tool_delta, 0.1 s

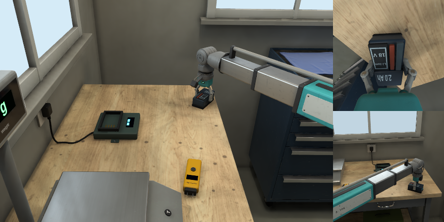R 173 602 1141, 0 100 0, -83 0 55, 55. Camera 629, 1 51 86, 100 -1 0

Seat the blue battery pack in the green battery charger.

R500500499500500500490
